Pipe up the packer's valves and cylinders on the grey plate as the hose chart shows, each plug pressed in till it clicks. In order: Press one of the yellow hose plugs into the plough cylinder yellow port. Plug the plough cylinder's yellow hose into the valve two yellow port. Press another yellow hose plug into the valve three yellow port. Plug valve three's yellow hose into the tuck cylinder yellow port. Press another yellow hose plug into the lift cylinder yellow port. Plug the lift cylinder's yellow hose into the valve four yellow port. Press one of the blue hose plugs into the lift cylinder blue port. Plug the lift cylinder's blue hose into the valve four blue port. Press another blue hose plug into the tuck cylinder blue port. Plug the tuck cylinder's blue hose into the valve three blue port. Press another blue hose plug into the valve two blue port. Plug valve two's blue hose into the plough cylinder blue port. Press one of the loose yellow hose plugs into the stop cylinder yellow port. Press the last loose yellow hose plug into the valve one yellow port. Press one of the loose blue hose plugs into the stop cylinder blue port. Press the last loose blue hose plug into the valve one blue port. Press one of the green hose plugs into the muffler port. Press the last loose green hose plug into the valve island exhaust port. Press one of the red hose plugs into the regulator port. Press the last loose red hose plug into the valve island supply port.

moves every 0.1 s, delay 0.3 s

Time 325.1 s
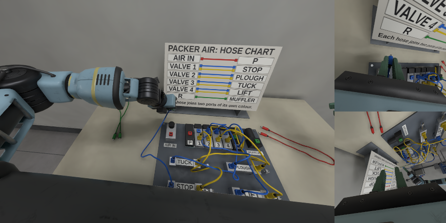C550 R635570315433567532457500410025e645544226 L505605346537584539593468481012e410545308 E505550

L507491494485488499500
L507491494485488499500
L507493493485488499500
L509493493486488499500
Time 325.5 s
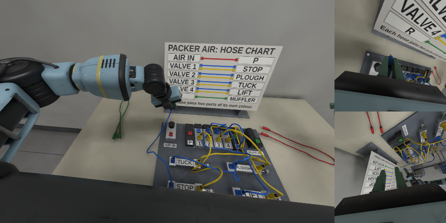C550 R635570315433567532457500410025e645544226 L508600343533591525593465506012e415542310 E505550

L509494493486488499500
L510494493485488499500
L510494493485488498500
L511494492485488498500
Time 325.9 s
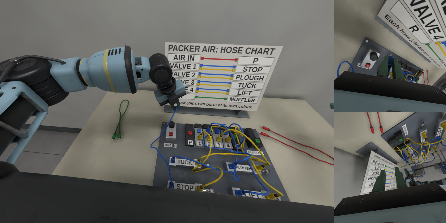C550 R635570315433567532457500410025e645544226 L512597340531595510589467530012e420541311 E505550

L512495492485487499500
L513495492485488499500e513500501
L513497492485488499500
L515498491485488499500
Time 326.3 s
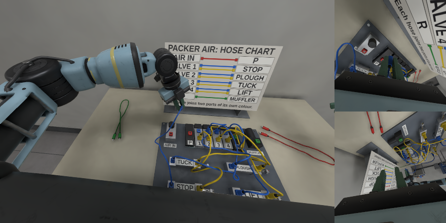C550 R635570315433567532457500410025e645544226 L516594337533594494581475554012e425543312 E505550

L516501490485488499500
L518502489486488499500
L518508488487488499500
L520516487491492499500
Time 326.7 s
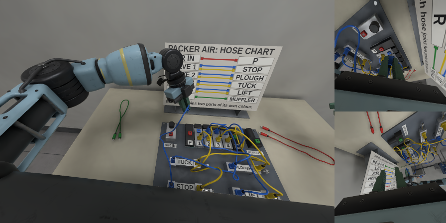C550 R635570315433567532457500410025e645544226 L523593333537591479569489572012e431544312 E505550

L521524487495496499500
L519526488e513512499
L514524490
L509518493
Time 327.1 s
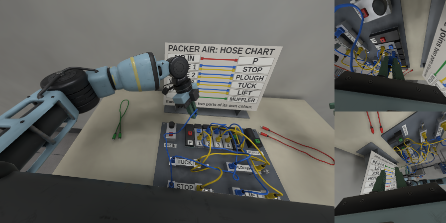C550 R635570315433567532457500410025e645544226 L531599328542586470558501582012e437550312 E505550

L506514495
L504511497
L503507498
L502503499
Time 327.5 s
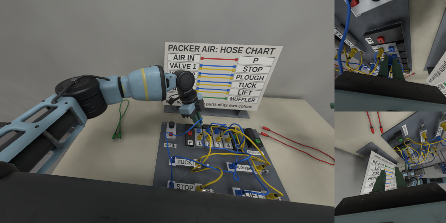C550 R635570315433567532457500410025e645544226 L537608324542586470557501582012e442554312 E505550

hold
hold
L500502499
L499505499500500499500
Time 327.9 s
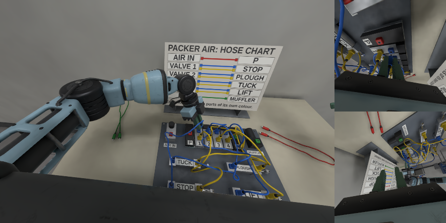C550 R635570315433567532457500410025e645544226 L538610323542586470557501582012e443556311 E505550

L499506499
L499506500
L500508500
L500511499
L500512499
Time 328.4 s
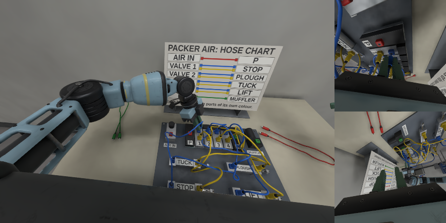C550 R635570315433567532457500410025e645544226 L538612323543585470557501582012e443558311 E505550

L500514499
L500512499
L499510499
L499506500
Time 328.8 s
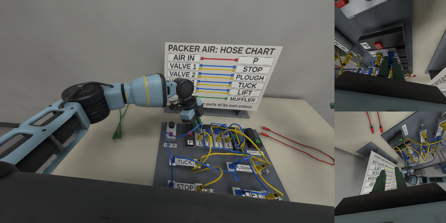C550 R635570315433567532457500410025e645544226 L538614323544585470557500582012e443559311 E505550

L499503500
L500500499
L500499499
hold
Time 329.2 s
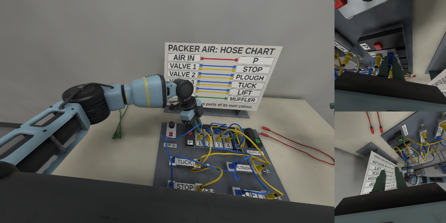C550 R635570315433567532457500410025e645544226 L538615323544585470557500582012e443560311 E505550

hold
L500503500e500498499
L500507500
L500508500
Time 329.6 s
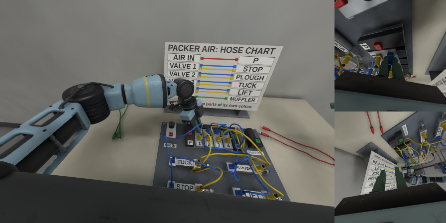C550 R635570315433567532457500409025e645544226 L538615323543585470557500582012e443559311 E505550

hold
L500505500
L500502500500500501516
L500501500
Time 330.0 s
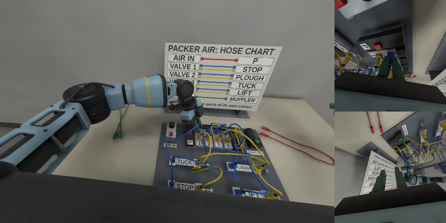C550 R635570315433567532457500410025e645544226 L538615323544585470557500582012e443560311 E505550

hold
hold
L499498501
L496492503
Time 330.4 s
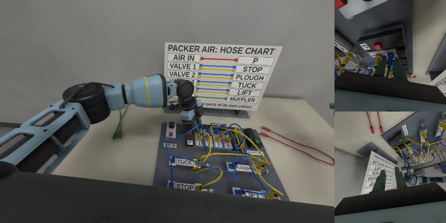C550 R635570315433567532457500410025e645544226 L538615323543585470557501582028e443559311 E505550

L492483506
L487473510
L482466513e486480504
L476464514499497502500e484476504
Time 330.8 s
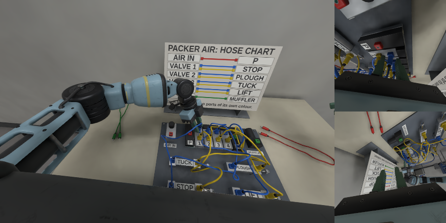C550 R635570315433567532457500410025e645544226 L537614324543585470557501582028e442559311 E505550

L471466513497494505500
L469477508495490507500
L469490503493487510497
L470498500492486511507
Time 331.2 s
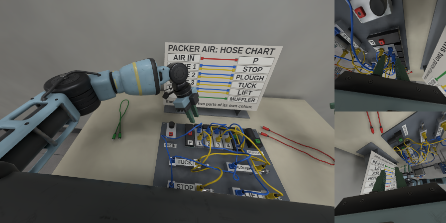C550 R635570315433567532457500410025e645544226 L529600329542586470555502583028e436551312 E505550

L472501499493486511500e485491499
L474505498493486511500e485492498
L475506497493486511500e487494498
L476506496492486511500
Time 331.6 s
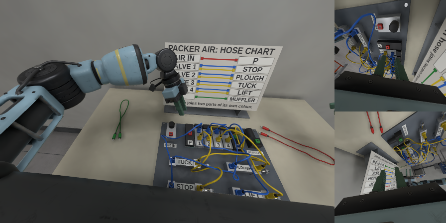C550 R635570315433567532457500410025e645544226 L516594331536588469538516591025e427545312 E505550

L478505497493486511500
L479505497493486510500
L478505497493486511500
L479505497493486511500
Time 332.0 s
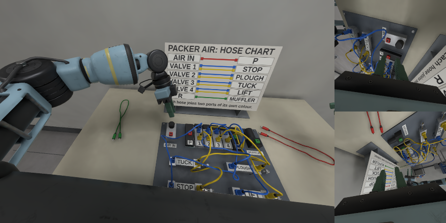C550 R635570315433567532457500410025e645544226 L504596330529590467514531594025e421543311 E505550

L479505497493486511500
L480505497493486510500e492495498
L480504497493486510500
L481504497493486511500
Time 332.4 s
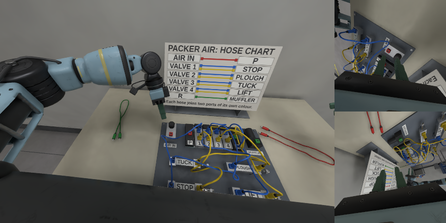C550 R635570315433567532457500410025e645544226 L495598328522590463487541591025e417542310 E505550

L481505497493486511500
L481504497492486511500
L481504497492486511500
L481504497493486511500
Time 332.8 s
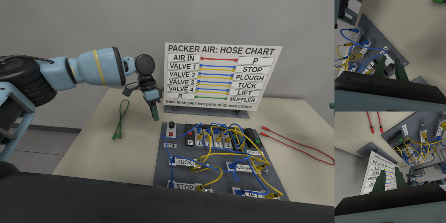C550 R635570315433567532457500410025e645544226 L486600327516589457462546580025e413540309 E505550

L481504498493486510500
L481504497493486510500e492497497
L481504497493486511500
L481503497493486511500
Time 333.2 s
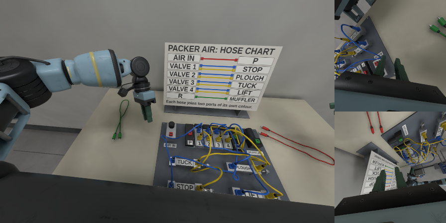C550 R635570315433567532457500410025e645544226 L478602325512586450438546564025e410541308 E505550

L481504497493486511500
L480504497493486511500
L480504497493486510528
L479505497493486510500
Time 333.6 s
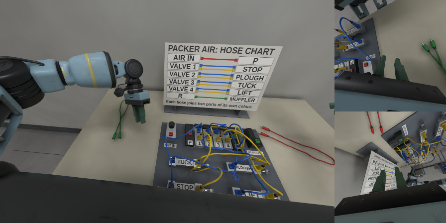C550 R635570315433567532457500410025e645544226 L469604324510582443419540543025e406540307 E505550

L479505497493486511500
L478505497493485511500e491499496
L477505497493486511500
L475505497493486510500
